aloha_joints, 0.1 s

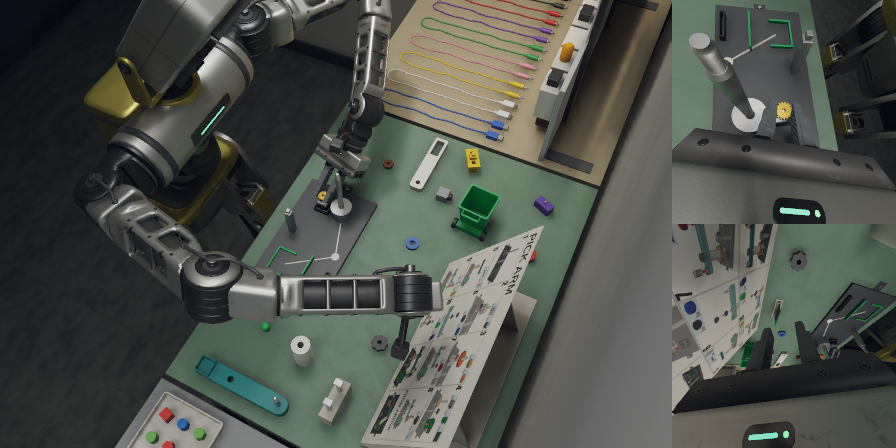R joints 102 18 -114 54 -46 81 -92, 547 -94 174, -19 33 -93, -86 -50 0, 31. L joints 88 66 -122 130 -68 35 -67, 256 110 60, -18 -68 -71, -97 25 0, 19. Torso joints 399. Base. Camera 739 -546 1231, -31 43 -85, 88 48 -7
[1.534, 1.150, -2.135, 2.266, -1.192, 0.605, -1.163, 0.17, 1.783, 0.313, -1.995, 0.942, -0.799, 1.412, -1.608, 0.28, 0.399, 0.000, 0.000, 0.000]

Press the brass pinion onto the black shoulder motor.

[1.534, 1.151, -2.134, 2.265, -1.191, 0.605, -1.165, 0.00, 1.783, 0.313, -1.996, 0.942, -0.799, 1.412, -1.608, 0.28, 0.399, 0.000, 0.000, 0.000]
